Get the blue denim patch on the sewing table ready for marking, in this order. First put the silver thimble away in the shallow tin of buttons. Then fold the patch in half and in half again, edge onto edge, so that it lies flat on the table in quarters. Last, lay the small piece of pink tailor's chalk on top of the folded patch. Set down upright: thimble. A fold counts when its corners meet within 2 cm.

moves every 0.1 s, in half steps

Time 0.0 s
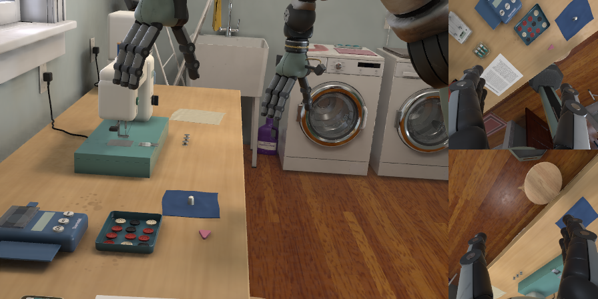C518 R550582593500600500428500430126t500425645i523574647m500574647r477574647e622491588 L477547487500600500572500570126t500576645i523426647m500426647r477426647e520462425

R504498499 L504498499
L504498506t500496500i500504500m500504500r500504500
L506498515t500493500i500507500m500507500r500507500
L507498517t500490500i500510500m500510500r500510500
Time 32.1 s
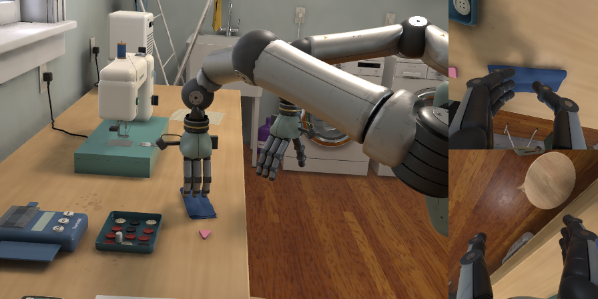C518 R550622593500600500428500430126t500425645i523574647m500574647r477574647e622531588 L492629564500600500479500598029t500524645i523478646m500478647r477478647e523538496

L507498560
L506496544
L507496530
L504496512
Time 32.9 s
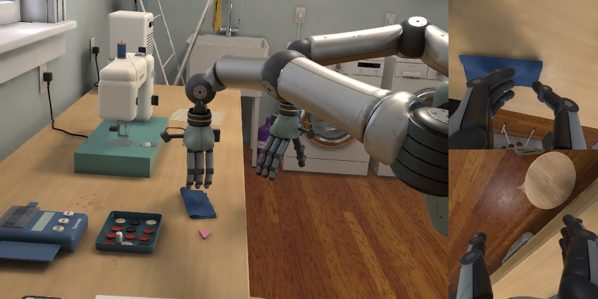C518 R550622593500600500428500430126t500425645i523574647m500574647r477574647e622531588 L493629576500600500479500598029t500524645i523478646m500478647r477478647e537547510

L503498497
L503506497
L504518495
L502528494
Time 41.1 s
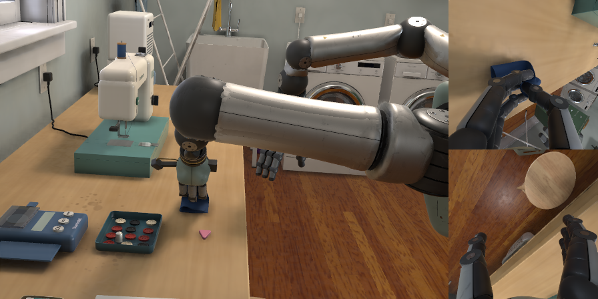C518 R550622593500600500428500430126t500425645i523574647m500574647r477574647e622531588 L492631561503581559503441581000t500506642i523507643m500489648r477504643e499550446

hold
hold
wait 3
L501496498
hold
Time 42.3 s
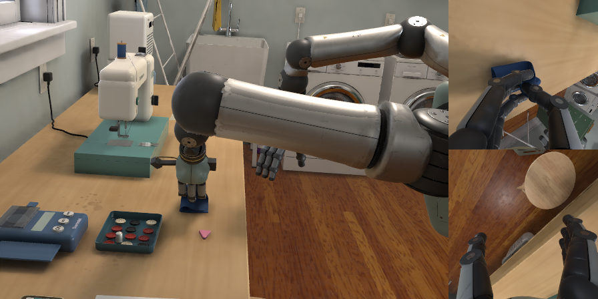C518 R550622593500600500428500430126t500425645i523574647m500574647r477574647e622531588 L492632561502585553502447585000t500506642i523507643m500489648r477504643e499548450

L503512503470494500500
L503510503470492500500
L501510503472494501500
L501508503476494502500
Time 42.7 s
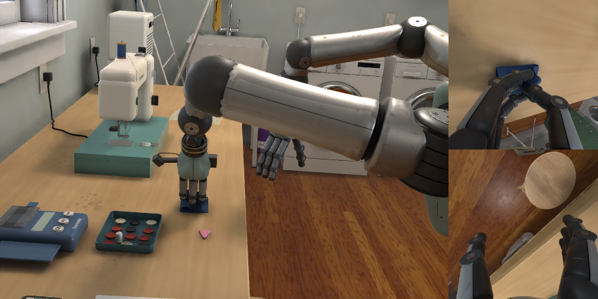C518 R550622593500600500428500430126t500425645i523574647m500574647r477574647e622531588 L492635562500594534498466594000t500506642i523507643m500489648r477504643e504544465

L502504501482496502500m500515494
L503502499491498501500
hold
hold
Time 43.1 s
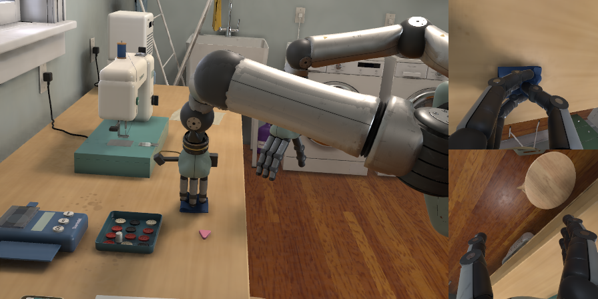C518 R550622593500600500428500430126t500425645i523574647m500574647r477574647e622531588 L492636562499597526496474596000t500506642i523507643m500489648r477504643e506544471

hold
L503494497504500499500
L502488494511500499500t500498498i500494502m500509496r500495501
L501484492515500501500t500509502i500485503m500497498r500484503
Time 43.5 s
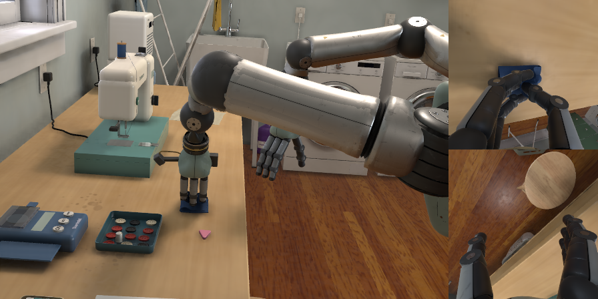C518 R550622593500600500428500430126t500425645i523574647m500574647r477574647e622531588 L492636561499596528496472596000t500506642i523507643m500489648r477504643e505544468

L501484490515500501500t500517503i500473504m500490498r500476503
L503486492513500500500t500518503i500478502m500488499
L503486492513500500500t500512502i500484501r500488501
Li500493500m500496500
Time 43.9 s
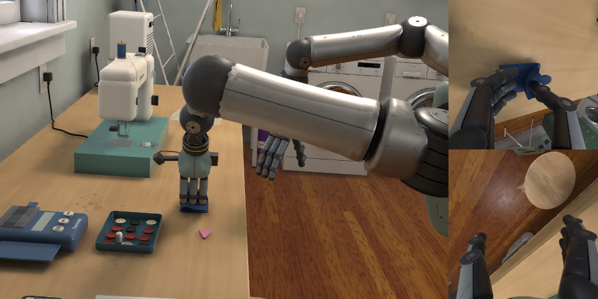C518 R550622593500600500428500430126t500425645i523574647m500574647r477574647e622531588 L492633560499593538496462592022t500520645i523483646m500480647r477482646e502544459

Lt500502500
hold
Lr500499500
L503498499
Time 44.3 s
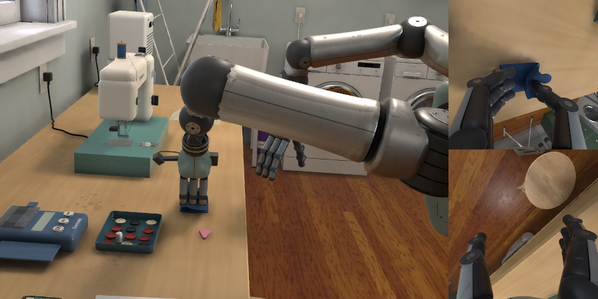C518 R550622593500600500428500430126t500425645i523574647m500574647r477574647e622531588 L492632560499592540496460592028t500524645i523478646m500478647r477479647e502544458

L505500491490500499500
L505502485477502499500
L507504481468502500500
L508506477464500500500
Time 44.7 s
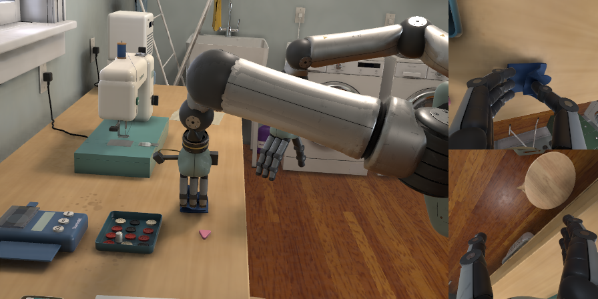C518 R550622593500600500428500430126t500425645i523574647m500574647r477574647e622531588 L493633556500596527497473596028t500524645i523478646m500478647r477478647e504542466

L507506475462500500500
L505504472465500498500
L505490468475500500500
L503474472487500500500
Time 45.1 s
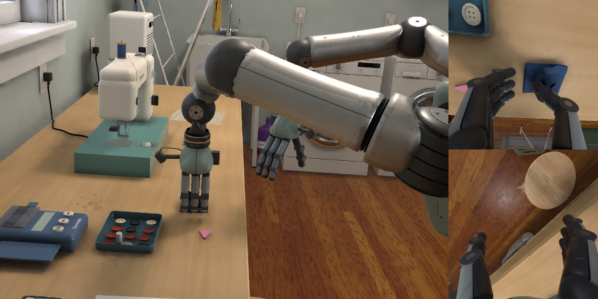C518 R550622593500600500428500430126t500425645i523574647m500574647r477574647e622531588 L493634550500600503497497600028t500524645i523478646m500478647r477478647e510539478

L503462492
L502458520
L501470545
L499488557
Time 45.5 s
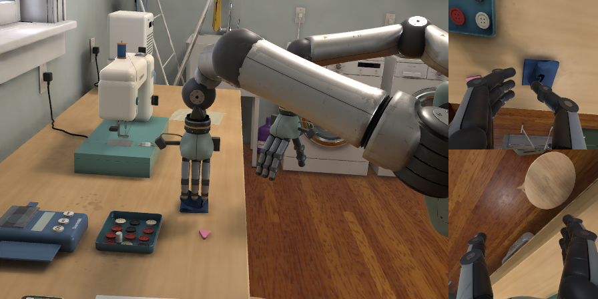C518 R550622593500600500428500430126t500425645i523574647m500574647r477574647e622531588 L493626553501600501497499600028t500524645i523478646m500478647r477478647e514536483

L501498559
L499498557
L499496557
L500498555e582540587
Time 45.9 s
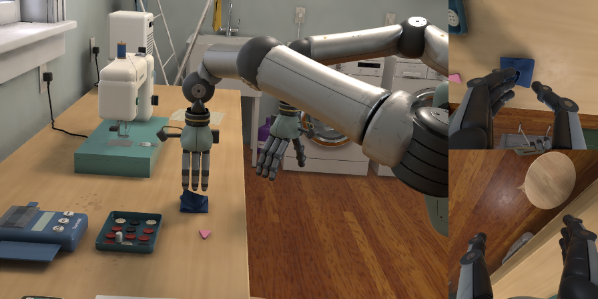C518 R550622593500600500428500430126t500425645i523574647m500574647r477574647e622531588 L493626566501600500497500600028t500524645i523478646m500478647r477478647e526541500

L502506543e569536564
L503514528e543536540
L501512511
hold
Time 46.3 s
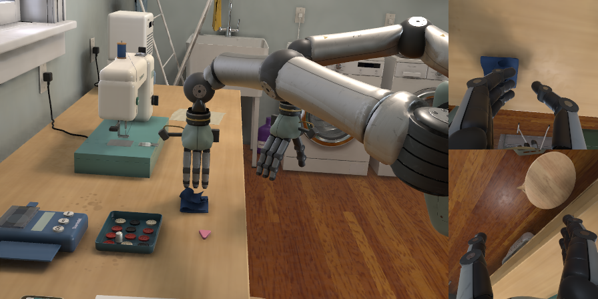C518 R550622593500600500428500430126t500425645i523574647m500574647r477574647e622531588 L493628574501600500497500600028t500524645i523478646m500478647r477478647e536547509

hold
hold
hold
hold
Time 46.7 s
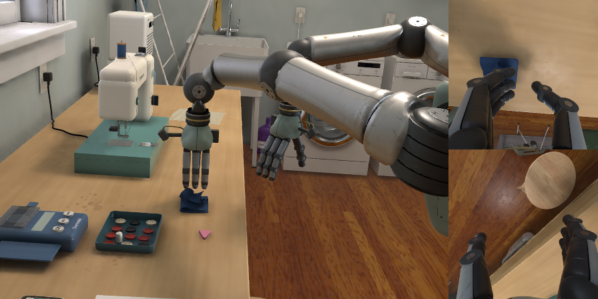C518 R550622593500600500428500430126t500425645i523574647m500574647r477574647e622531588 L493629574501600500497500600028t500524645i523478646m500478647r477478647e536547509

L503500492
L503498491
L503498491
hold
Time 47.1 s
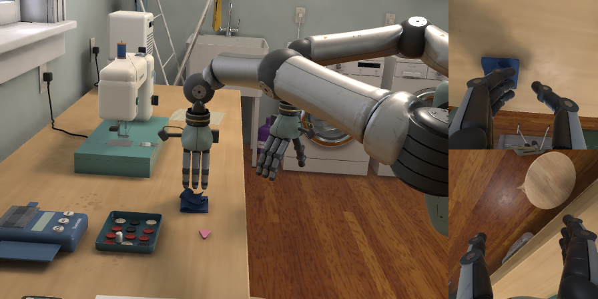C518 R550622593500600500428500430126t500425645i523574647m500574647r477574647e622531588 L493629573501600500497500600028t500524645i523478646m500478647r477478647e535546508

hold
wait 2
L504496489t500503500i500497500m500497500r500497500
L504494482t500506500i500494500m500494500r500494500
L503492480t500509500i500491500m500491500r500491500
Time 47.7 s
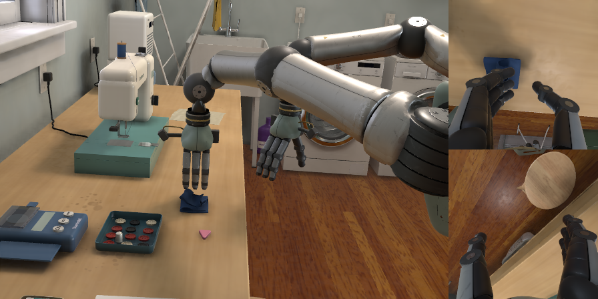C518 R550622593500600500428500430126t500425645i523574647m500574647r477574647e622531588 L493628572500600501497500600033t500526645i523476646m500476647r477475647e532544506

L505492480497500501500t500511500i500489500m500489500r500489500
L505494480t500512500i500488500m500489500r500489500
L505496480t500512500i500488500m500488500r500488500
L503496480t500511500i500490500m500490500r500490500
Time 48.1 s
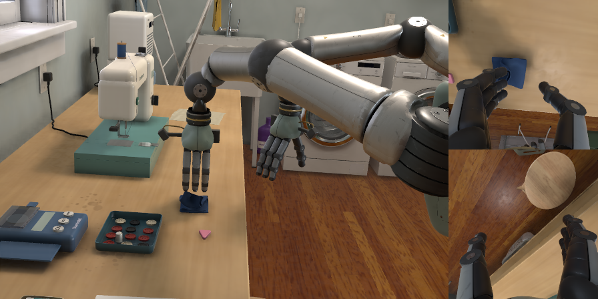C518 R550622593500600500428500430126t500425645i523574647m500574647r477574647e622531588 L493627569500600499497501600055t500537645i523464647m500464647r477464647e529541502

L503498480
L505498480
L503500480
L502502482
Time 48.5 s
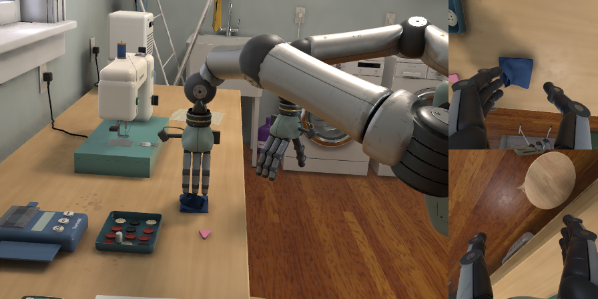C518 R550622593500600500428500430126t500425645i523574647m500574647r477574647e622531588 L493627565500600499497501600071t500545645i523457647m500457647r477456647e524538498

L504504482
L503506484
L502510488
L501512490
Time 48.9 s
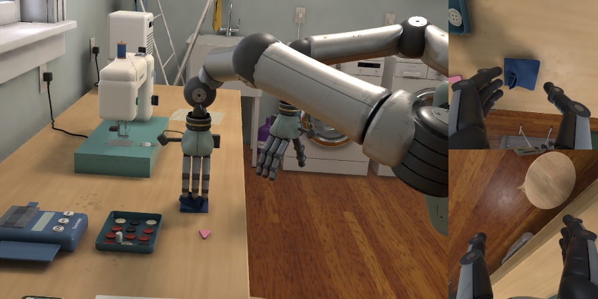C518 R550622593500600500428500430126t500425645i523574647m500574647r477574647e622531588 L493629562500600499497501600071t500545645i523456647m500456647r477456647e521538494

L503514492
L504514495
L504512495
L501506496
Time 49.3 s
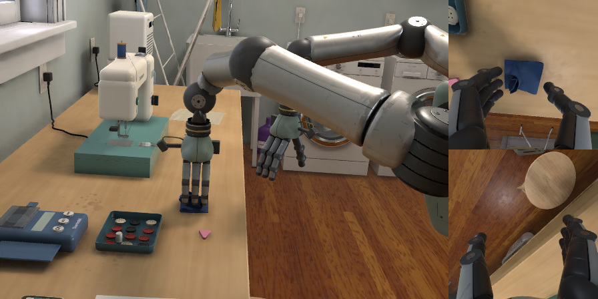C518 R550622593500600500428500430126t500425645i523574647m500574647r477574647e622531588 L493632561500600499497501600071t500545645i523456647m500456647r477456647e520540493

hold
hold
L503498497
hold
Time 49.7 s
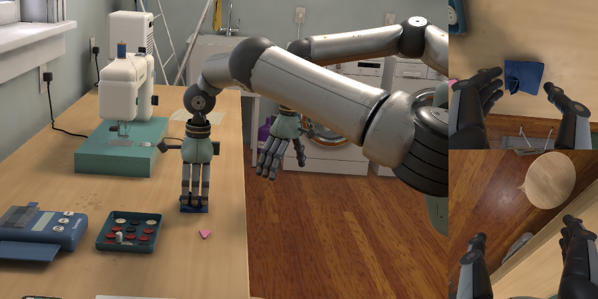C518 R550622593500600500428500430126t500425645i523574647m500574647r477574647e622531588 L493632561500600499497501600071t500545645i523456647m500456647r477456647e520540493

Lt500498500i500502500m500502500r500502500
L501490496t500495500i500505500m500505500r500505500
L501480496t500491500i500509500m500509500r500508500
L502476494t500489500i500511500m500510500r500510500
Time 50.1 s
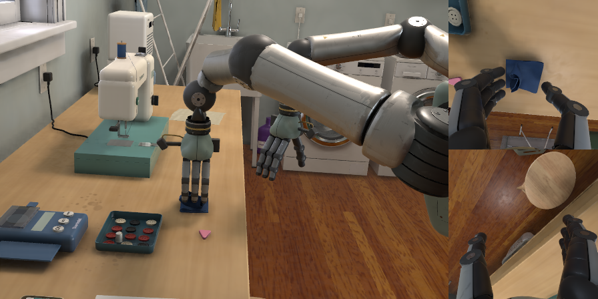C518 R550622593500600500428500430126t500425645i523574647m500574647r477574647e622531588 L493630561500600499497501600060t500540645i523463647m500463647r477462647e520539493

L502478494t500488500i500511500m500511500r500511500
L503478499t500488500i500511500m500511500r500512500
L502480505502498501500t500488500i500512500m500512500r500512500
L501484511t500488500i500512500m500512500r500512500
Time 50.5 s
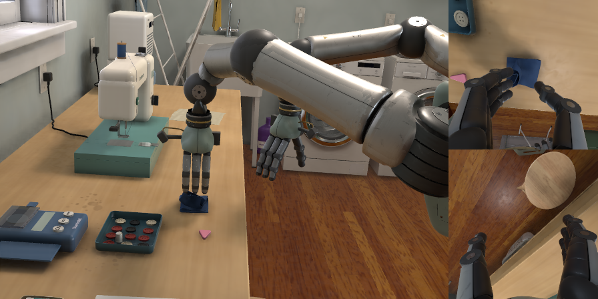C518 R550622593500600500428500430126t500425645i523574647m500574647r477574647e622531588 L493626562500600500496500600033t500527645i523476647m500476647r477476647e521536492

L501490515500500500500t500488500i500512500m500512500r500512500
L502496518t500498499i500501499m500502499r500502499
L502498518t500491497i500505498m500505498r500505498
L502498518t500497500i500503500m500503500r500503500
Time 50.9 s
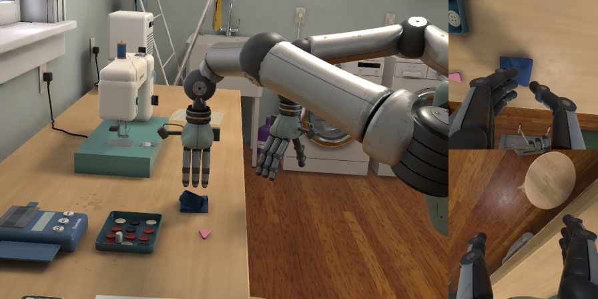C518 R550622593500600500428500430126t500425645i523574647m500574647r477574647e622531588 L493625566500600500497500600019t500519644i523483646m500483646r477483646e525538498

L502500518t500497501
L502504518t500498501i500503501m500503501r500503501
L501508515t500497499i500502499m500502499r500502499
L501512509t500489496i500506498m500506498r500507498
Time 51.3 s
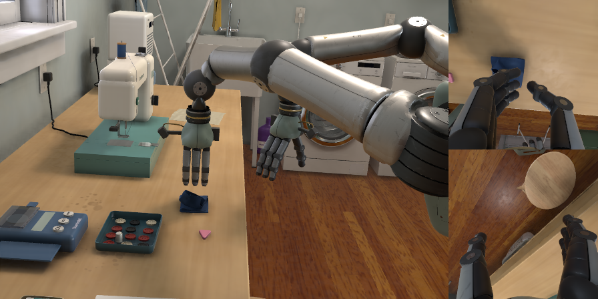C518 R550622593500600500428500430126t500425645i523574647m500574647r477574647e622531588 L493626570500600500497500600010t500515644i523487646m500487646r477487646e531542504

L503518503t500501500i500499500m500501500r500501500
L503520499t500497499i500501500m500502500r500502500
L503520499t500503502i500498501m500498501r500498501
L503520497t500499500i500500501m500501500r500501500
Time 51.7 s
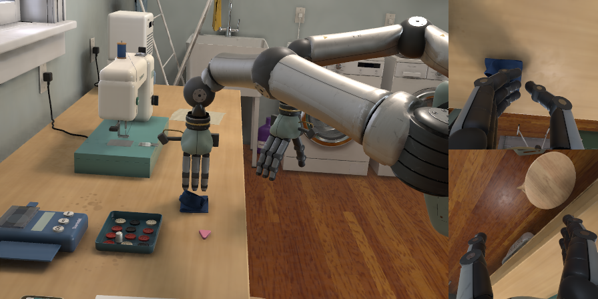C518 R550622593500600500428500430126t500425645i523574647m500574647r477574647e622531588 L492630571500600500497500600006t500512643i523488646m500489646r477489646e532545506

L503520497t500502502m500499501r500498501
L503518499
L502520501
L502520501
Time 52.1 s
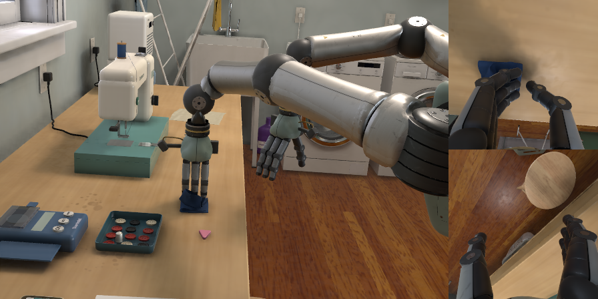C518 R550622593500600500428500430126t500425645i523574647m500574647r477574647e622531588 L492636572500600500497500600009t500514645i523488647m500488647r477488647e532548507

L503516499
L503510497i500499500
L504502495
L502494494
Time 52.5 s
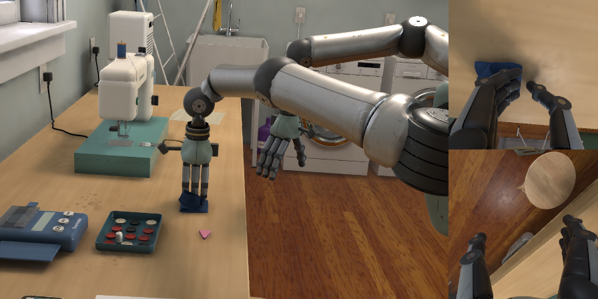C518 R550622593500600500428500430126t500425645i523574647m500574647r477574647e622531588 L493637572500600500497500600009t500514645i523488646m500488647r477488647e533550507

L502486494m500499500r500499500
L502480494
L504478495
L504486495
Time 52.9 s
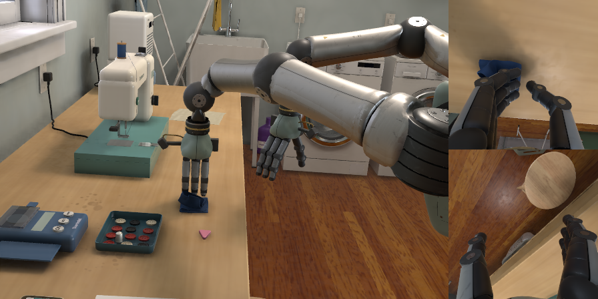C518 R550622593500600500428500430126t500425645i523574647m500574647r477574647e622531588 L492633572500600500497500600009t500514645i523488646m500487647r477487647e533548507

hold
hold
L504500482
L504500470498500499500
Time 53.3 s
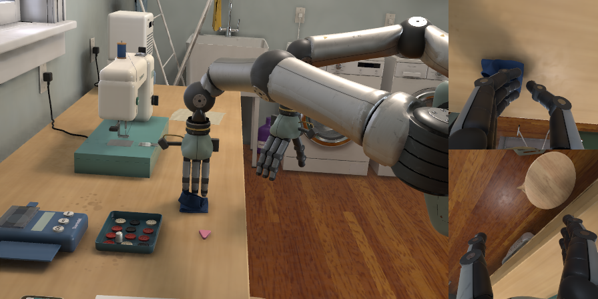C518 R550622593500600500428500430126t500425645i523574647m500574647r477574647e622531588 L493633570500600500497500600010t500514645i523488646m500487647r477487647e531546505

L504504465496500499500
L505512468496500499500
L504518476
L505518487498500499500
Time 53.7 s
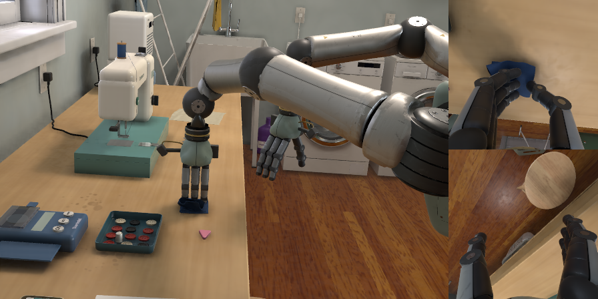C518 R550622593500600500428500430126t500425645i523574647m500574647r477574647e622531588 L493636565500600498497502600010t500514645i523488646m500487647r477487647e525545500

L503510492
hold
Lt500500499
hold
Lt500501500i500498501m500499500r500498501
L502496494t500505500i500494501m500494500r500494501
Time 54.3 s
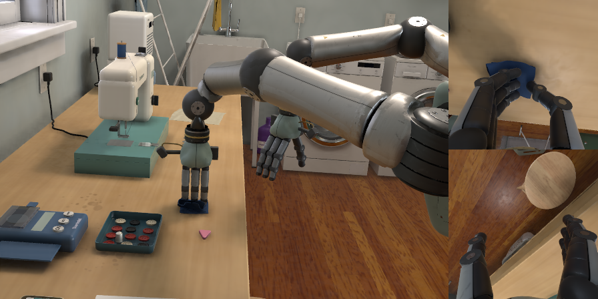C518 R550622593500600500428500430126t500425645i523574647m500574647r477574647e622531588 L493637565501600497497503600009t500514645i523488646m500487647r477488646e526545501

L503490492499500502500t500510500i500489500m500490500r500489501
L502488488t500512500i500486500m500488500r500484500
L503490484t500512500i500488500m500489500r500486500
L503498480t500511500i500490500m500489500r500489500
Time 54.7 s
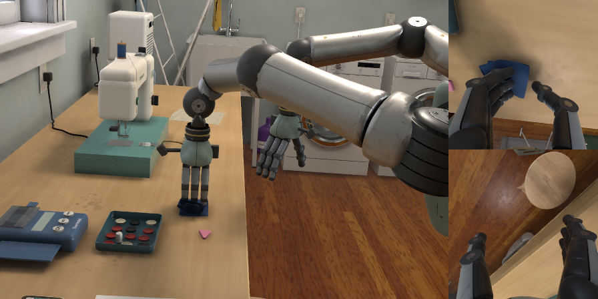C518 R550622593500600500428500430126t500425645i523574647m500574647r477574647e622531588 L493635563500600497497503600032t500525645i523474647m500476647r477474647e524543498

L502504482t500511500i500490500m500489500r500491500
L501506485502500501500t500509500i500492500r500493500
L504508489m500495500
L504506489
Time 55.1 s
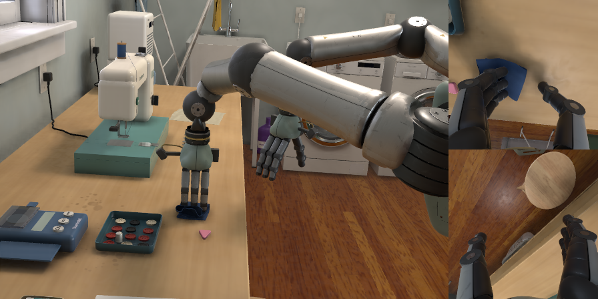C518 R550622593500600500428500430126t500425645i523574647m500574647r477574647e622531588 L493637560500600497497503600052t500535645i523466647m500466647r477466647e520542494

L503504491
L501502490
L501502490r500497500
L501502490502500501500
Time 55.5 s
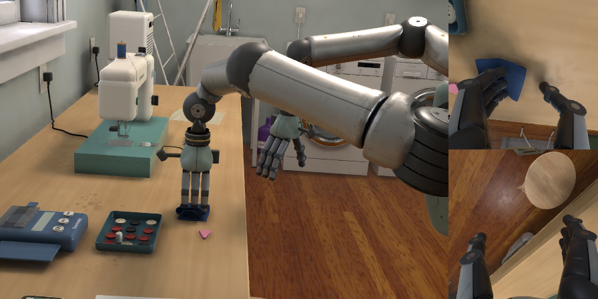C518 R550622593500600500428500430126t500425645i523574647m500574647r477574647e622531588 L493637558500600497497503600054t500537645i523464647m500465647r477466646e519542492

L501502490m500499500
L501502490r500497501
L503502492r500497501
L502502494m500499500
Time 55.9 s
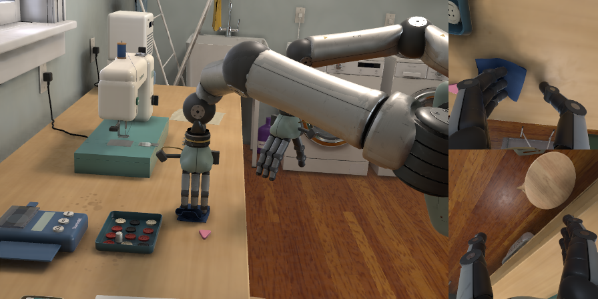C518 R550622593500600500428500430126t500425645i523574647m500574647r477574647e622531588 L493637557500600498497502600055t500537645i523464647m500465647r477465646e517541490

L502500494r500497501
L502484494503500499500m500499500
L501466496r500497501
L501452496502500501500r500499500
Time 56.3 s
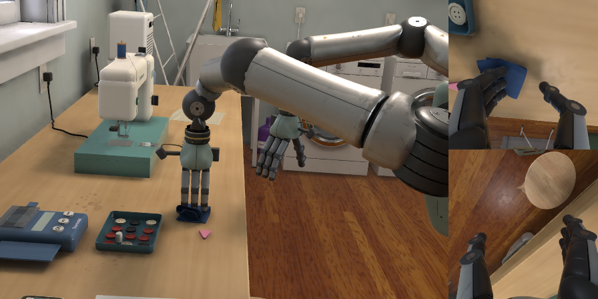C518 R550622593500600500428500430126t500425645i523574647m500574647r477574647e622531588 L493634557500600499497501600056t500537645i523464647m500464647r477462647e517539489

L503448499502500501500r500501500
L504466499r500502499
hold
hold
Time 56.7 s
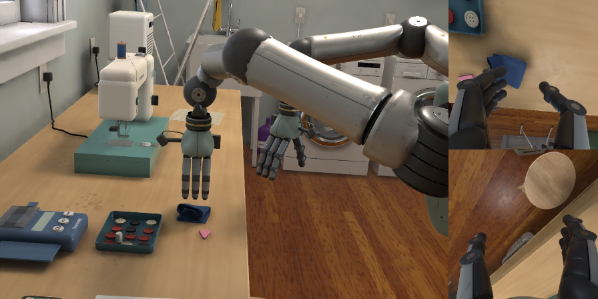C518 R550622593500600500428500430126t500425645i523574647m500574647r477574647e622531588 L493627557500600500497500600056t500537645i523464647m500464647r477464647e517536487

L501500498
hold
hold
L503498499
L502498501
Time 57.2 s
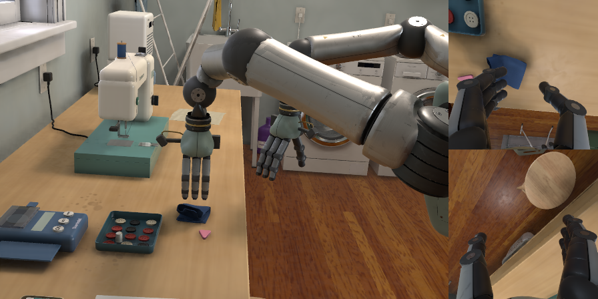C518 R550622593500600500428500430126t500425645i523574647m500574647r477574647e622531588 L493627557500600500497500600056t500537645i523464647m500464647r477464646e517536487

hold
hold
hold
L503500492500506500500t500496500i500504500m500503500r500503500
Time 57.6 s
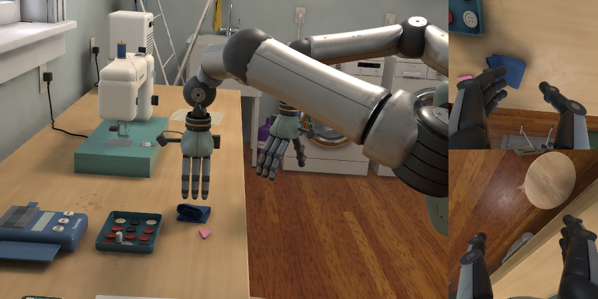C518 R550622593500600500428500430126t500425645i523574647m500574647r477574647e622531588 L493627557500600500497500600056t500537645i523464647m500464647r477464646e517536488

L505502487499512502500t500493500i500507500m500507500r500507500
L503502484497514501500t500490500i500510500m500510500r500510500
L505500487497514501500t500489500i500511500m500511500r500511500
L505502487497514501500t500488500i500512500m500512500r500512500
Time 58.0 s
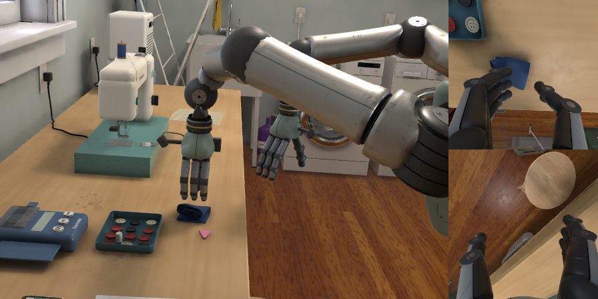C518 R550622593500600500428500430126t500425645i523574647m500574647r477574647e622531588 L494628554499600498507502600038t500529645i523474647m500473647r477473646e516535486

L505502485497514501500t500488500i500512500m500512500r500512500
L503504484496514499500t500497499i500502499m500501500r500501500
L503506486496514499500t500490497i500505498m500505499r500504499
L505510487497512501500t500497500i500503500m500503500r500502500
